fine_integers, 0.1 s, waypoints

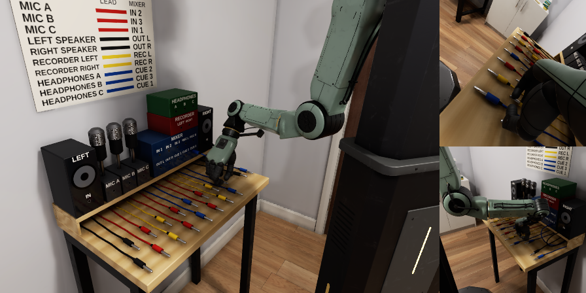R 376 213 27, 0 -1 -100, -62 78 -1, 5, tips 23 39 128, 24 74 130, 8 52 90, -14 48 80. Base. Camera -464 469 539, 88 -25 -39, -27 -96 2
37552,21307,2716,-10300,29672,-94,452,2274,3942,12844,2408,7372,13040,789,5235,8971,-1368,4824,7955,0,0,0

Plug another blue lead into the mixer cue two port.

37455,21209,2613,-10165,29738,-117,445,2275,3917,12836,2391,7406,13061,787,5243,8990,-1370,4849,7934,84,0,0
